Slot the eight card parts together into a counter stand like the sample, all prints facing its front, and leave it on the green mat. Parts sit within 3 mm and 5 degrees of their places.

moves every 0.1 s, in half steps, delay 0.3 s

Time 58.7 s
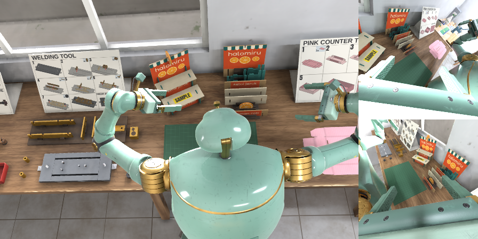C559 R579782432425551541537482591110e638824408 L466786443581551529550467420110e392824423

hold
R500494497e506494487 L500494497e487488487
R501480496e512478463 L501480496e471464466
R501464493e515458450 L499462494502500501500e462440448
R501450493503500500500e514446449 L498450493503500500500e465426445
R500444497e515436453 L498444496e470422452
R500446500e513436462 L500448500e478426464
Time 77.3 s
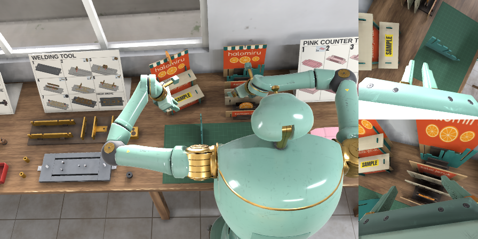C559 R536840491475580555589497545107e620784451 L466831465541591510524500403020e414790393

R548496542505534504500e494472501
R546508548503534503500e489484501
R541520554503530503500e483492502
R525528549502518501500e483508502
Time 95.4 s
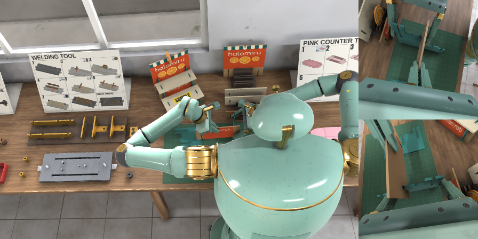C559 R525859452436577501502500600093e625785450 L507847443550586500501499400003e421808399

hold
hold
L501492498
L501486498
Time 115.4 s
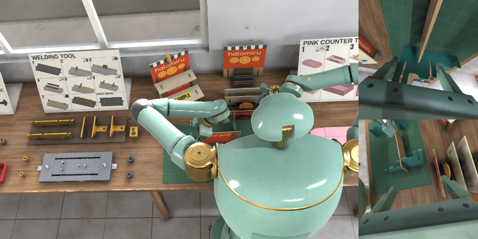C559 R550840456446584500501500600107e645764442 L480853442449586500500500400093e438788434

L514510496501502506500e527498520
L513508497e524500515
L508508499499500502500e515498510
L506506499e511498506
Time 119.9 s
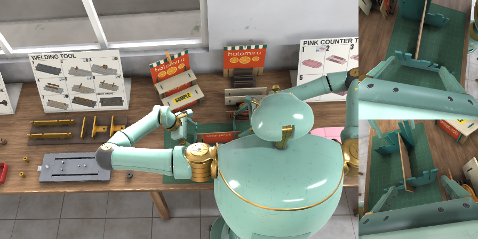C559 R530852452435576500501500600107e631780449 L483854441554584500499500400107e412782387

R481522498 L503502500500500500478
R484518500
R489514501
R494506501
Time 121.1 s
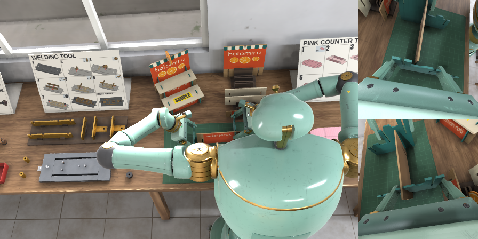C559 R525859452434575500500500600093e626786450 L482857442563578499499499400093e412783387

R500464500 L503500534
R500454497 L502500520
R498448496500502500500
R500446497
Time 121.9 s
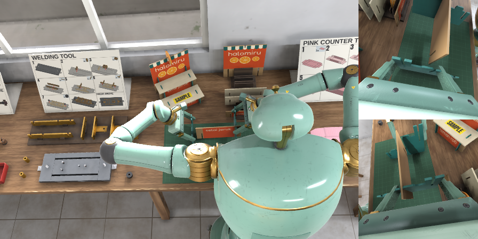C559 R524845451434576501502500600093e627776450 L482856451566575499499500400093e413786393

R500460497e501470496 L524498499
R498478499 L530500499
L531500500
L531498500
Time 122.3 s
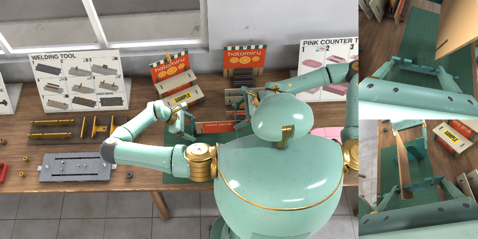C559 R524833451434575501502500600093e629767449 L484856451566575499499500400093e414787395

R501498498 L527498499
R501498498 L517498498
hold
hold
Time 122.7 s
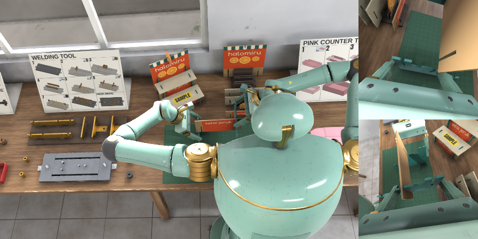C559 R524831451434575501502500600093e629766449 L490856451566575499499499400093e414788397

hold
R498504499 L500502500500498500500
R497508500500502503500 L502504501
R496510502
R497508503
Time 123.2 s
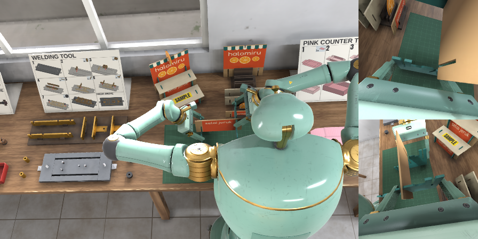C559 R524831451434575501502500600093e629766449 L492856451566575499499499400093e415788398

R499508502
R498510499
R500512497
R501512498
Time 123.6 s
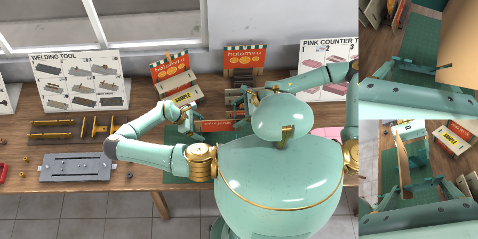C559 R524833452434575502502500600093e628768449 L492857452566575499500499400093e415789398

R500514500
R500516500
R500522500
R500530500
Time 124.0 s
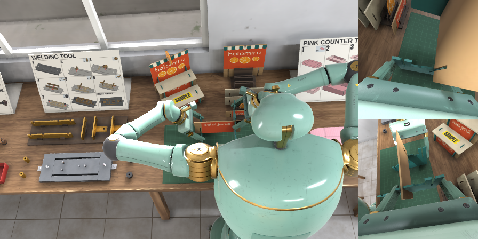C559 R524836452434575502502500600093e628771449 L492857452566575499500499400093e415789398

R500530500
R500526500
R501516498499500502500
hold
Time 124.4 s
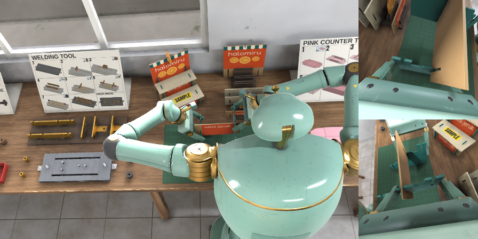C559 R523841452434575502502500600093e627774450 L492857452566575499500499400093e415789398

hold
hold
R501500498501500498500
R503502497
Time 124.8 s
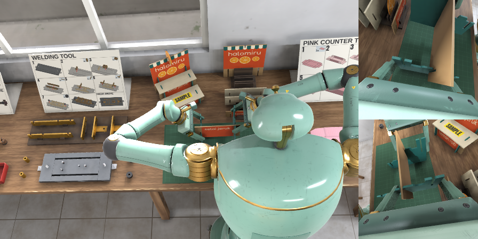C559 R524845452433574501502500600093e627777450 L492857452566575499500499400093e415789398

R503506497
R501508498
R500508500
R500506500
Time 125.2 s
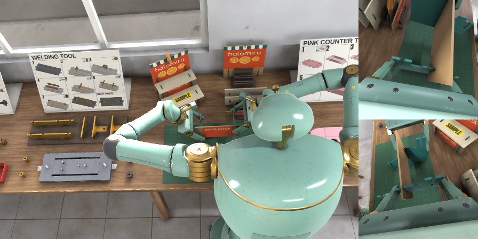C559 R524845451434575502502499600093e627777450 L492857452566575499500499400093e415789398

R500506500
R500506500
R500504500
hold
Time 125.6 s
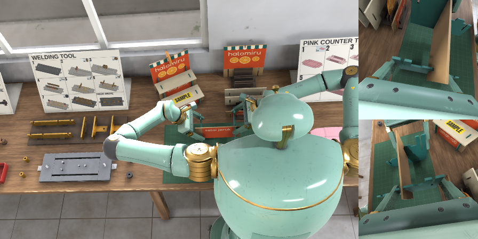C559 R524847452434575502502500600093e627778450 L492857452566575499500499400093e415789398

hold
R500506497
R500514497
R500518497500498500500
R498518499 L500500500500500500514
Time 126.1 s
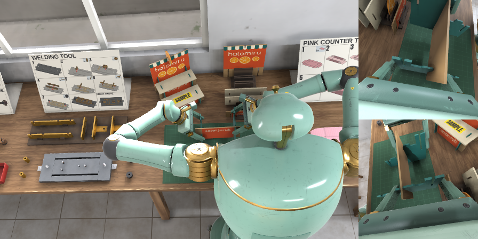C559 R524848452434575502502500600093e627779450 L492857452566575499500499400093e415789398

R500520500
R500522500e494510501
R501524498
R501522498
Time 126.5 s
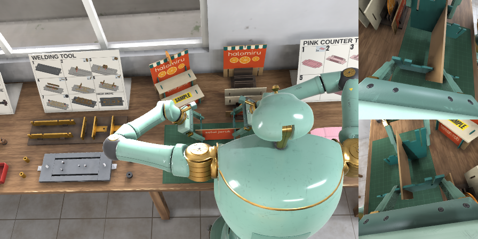C559 R524853451434575501501500600093e626783450 L492857452566575499500499400108e415789398

R500518500
R500512500
hold
hold
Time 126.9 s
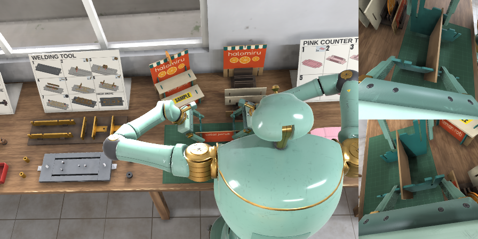C559 R524857451434575501501500600093e625785450 L492857452566575499500499400107e415789398

hold
R501500498500500500514 L491488498
L480474499
L473460498
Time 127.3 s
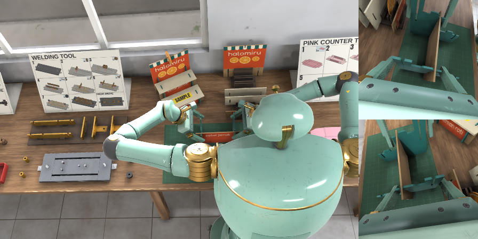C559 R524859451434575501501499600093e625786450 L492857452566575499500499400107e415789398

R501498498 L470448501
R510488500 L468436507499500504500
R521476499 L468428517500500510500
R531466500 L475432534502500520500
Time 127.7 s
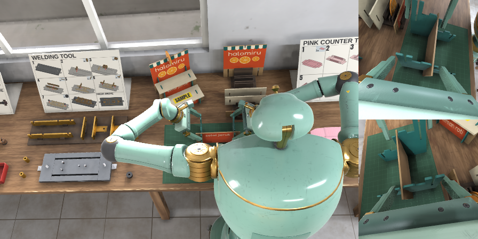C559 R524859451434575501501500600107e625786450 L487851451566575499500499400107e413785393

R538458498501500498500 L490446549501500527500
R553452502501500496500e544444487 L509460564500500526500
R566454508499500492500 L522474570501502521460
R574470520498500483500 L526484560502502517460
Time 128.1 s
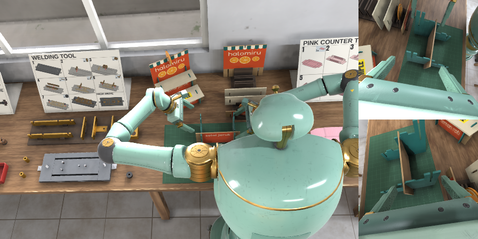C559 R528855451434575501501499600107e629783449 L481838455560580500500500400107e413782393

R575486528498500477500 L521490541501500511460
R562496525498500477500 L511496522501498506460
R543498520498500483500 L504500508502500501463
R522500511 L500500500
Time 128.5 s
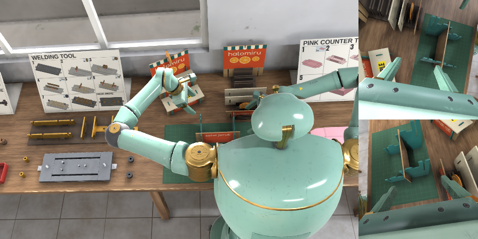C559 R543846455441581502502499600107e641768445 L485831470545589499499500400057e419783411

R507500504500500497500 L500498497500500500500
hold
R500498500501500498460 L500500500
R501500498501500498460
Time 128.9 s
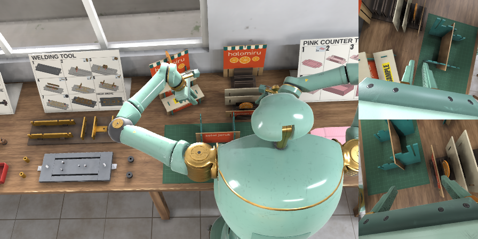C559 R551845458449586501502500600107e642766444 L486831472544590500499500400020e420783412

R500500497500500500460
R498498499500500500460
R500498500500500500460
hold
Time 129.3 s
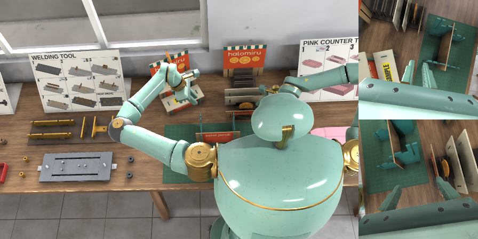C559 R551845458449586502502499600060e642765444 L486831472544590499499500400020e420783412

R499500502
R493502512500500497500
R486506527
R473510545499500494500
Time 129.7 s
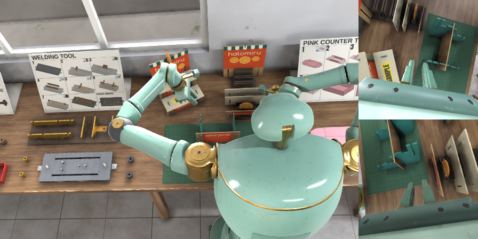C559 R551845458449586501502500600020e642765444 L486831472544590499499500400020e420783412

R467514559500500490500
R467526559500500490500
R472538550501502493500
R483540530
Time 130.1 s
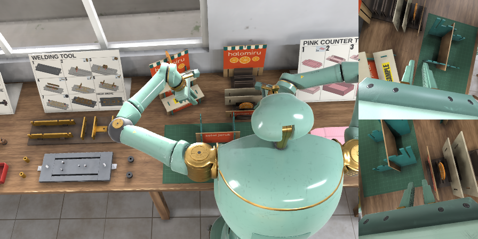C559 R547847466453588501502500600020e633767448 L486831472544590499499500400020e420783412

R494536511501500498500 L501498498
R499522502
hold
hold
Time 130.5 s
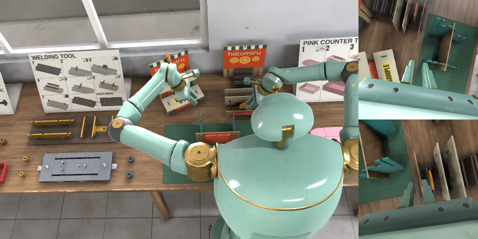C559 R542854475457590501502500600020e626772450 L486831472544590499499500400020e420783412

R501498498
R501502498 L504500501
R500516500e493504502 L518502510e509496515
R499532502500500500495 L536506522
R499538502 L559510538
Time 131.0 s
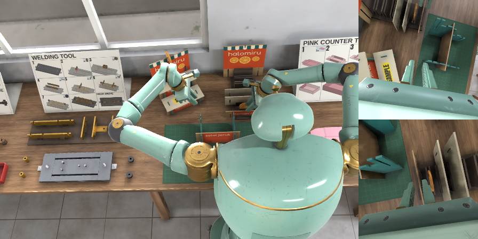C559 R542857475457590501502500600020e625774450 L486831472544590499499500400020e420783412

R500536500 L576514550
R500532500 L585516554
R500528500 L588516554
R500516500 L586516556
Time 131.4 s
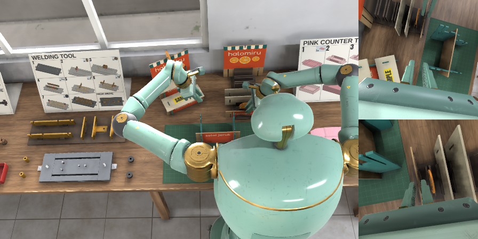C559 R542863475457590501502500600015e623777451 L493832476544590499499499400020e424783419

R501504498500502500485 L586516556502502501500
L583526553
L571534546
L545544527
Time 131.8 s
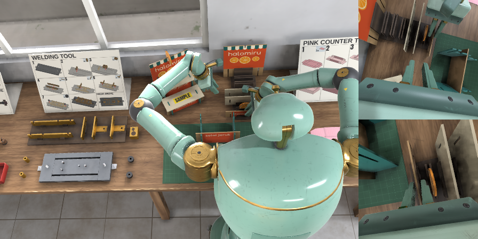C559 R542869475457590501502500600015e622781451 L511836489544590499499499400020e439786435

R498496499 L520544511
R498480499 L503526503
R498460499
R501436498
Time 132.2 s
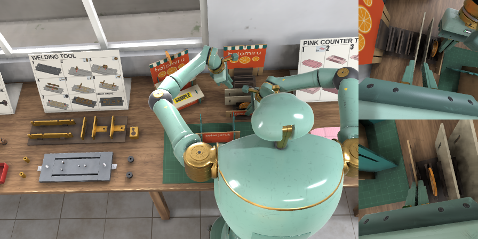C559 R542869475457590501503500600003e622781451 L526843498543590498498499400020e454790445

R503416497
R503406497500498500500
R501400496 L501500498
R495402488
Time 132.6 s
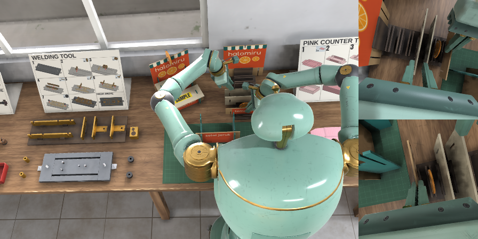C559 R542858475457590502503500600003e625773450 L527847499543590499498499400020e455792445

R486408476
R471434453 L498498499
R455464432e468456497
R444488420501500498500e452464499
